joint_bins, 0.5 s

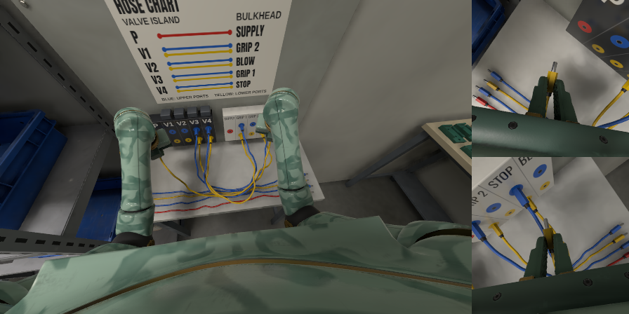R joints 20 -9 -11 115 43 -151 87, 453 -182 190, 34 -15 -93, -39 -92 1, 11. L joints 18 0 -8 114 51 -150 89, 445 231 162, 29 16 -94, 42 -91 -3, 11. Torso joints 461. Base. Camera 100 -9 635, 53 -6 -84, -12 -99 0

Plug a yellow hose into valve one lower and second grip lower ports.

142 175 83 79 137 230 61 1 142 173 83 91 127 234 43 0 128 128 128 128
